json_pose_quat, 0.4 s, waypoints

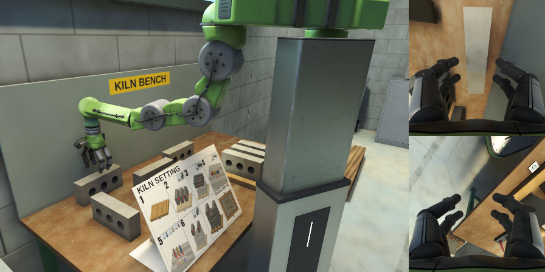R 273 -410 125, 1 0 -100, 31 95 0, 57, tips 19 -36 146, 18 37 146, -18 36 147, -18 -37 146. L 469 568 139, 1 1 -100, 82 58 1, 66, tips 18 41 146, 18 -41 146, -18 -41 146, -18 41 146. Base. Camera -663 587 681, 85 -39 -35, -40 -91 3
{"right": {"position": [0.273, -0.410, 0.125], "rotation": [0.002, 0.159, 0.987, 0.000], "gripper": 0.057, "thumb": [0.019, -0.036, 0.146], "index": [0.018, 0.037, 0.146], "middle": [-0.018, 0.036, 0.147], "ring": [-0.018, -0.037, 0.146]}, "left": {"position": [0.469, 0.568, 0.139], "rotation": [0.002, 0.461, 0.887, 0.004], "gripper": 0.066, "thumb": [0.018, 0.041, 0.146], "index": [0.018, -0.041, 0.146], "middle": [-0.018, -0.041, 0.146], "ring": [-0.018, 0.041, 0.146]}, "base": [0.000, 0.000, 0.000]}

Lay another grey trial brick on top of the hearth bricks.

{"right": {"position": [0.274, -0.410, 0.125]}, "left": {"position": [0.469, 0.566, 0.083], "rotation": [-0.002, 0.461, 0.887, 0.000], "gripper": 0.067}}
